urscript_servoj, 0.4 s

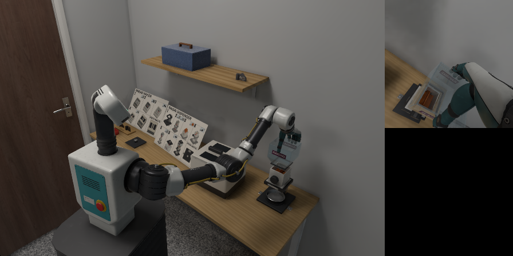R joints 74 30 58 17 -92 -5, 631 -515 1115, 3 0 -100, 97 -24 3, 96, tips 16 -18 120, 21 108 123, 5 104 125, -12 104 123, -28 102 103. Torso joints 318. Base. Camera -542 -640 1804, 77 42 -48, 47 -88 0
servoj([1.2885, 0.5251, 1.0110, 0.2929, -1.6033, -0.0882])
rq_move(0)
set_thumb([0.016, -0.018, 0.120])
set_index([0.021, 0.108, 0.123])
set_middle([0.005, 0.104, 0.125])
set_ring([-0.012, 0.104, 0.123])
set_little([-0.028, 0.102, 0.103])
set_torso([0.318])
set_base([0.000, 0.000, 0.0000])

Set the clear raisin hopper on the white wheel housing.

servoj([1.3393, 0.4737, 0.9008, 0.1821, -1.5736, -0.1228])
rq_move(4)
set_thumb([0.011, 0.001, 0.123])
set_index([0.021, 0.088, 0.128])
set_middle([0.005, 0.096, 0.126])
set_ring([-0.012, 0.096, 0.125])
set_little([-0.028, 0.100, 0.105])
set_base([0.000, 0.000, -0.0002])
